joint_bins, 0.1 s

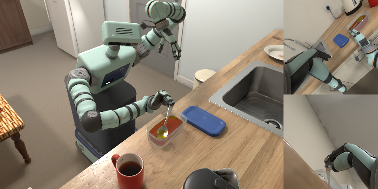R joints 105 51 -79 112 81 134 -138, 668 -109 69, 95 -28 12, -14 -4 99, 0, tips 12 34 104, 20 42 105, 7 43 105. L joints 168 62 -86 100 144 -116 112, 503 66 164, 0 0 -100, -100 0 0, 81, tips 13 10 103, 18 -89 104, 3 -90 105. Torso joints 35. Camera 1048 -659 616, -56 57 -60, 71 70 0

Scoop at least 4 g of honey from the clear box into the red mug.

128 128 128 128 128 128 128 0 128 128 128 128 128 128 128 128 128 128 128 128 128 128 128 128 255 128 128 128 128 128 128 128 128 128 128
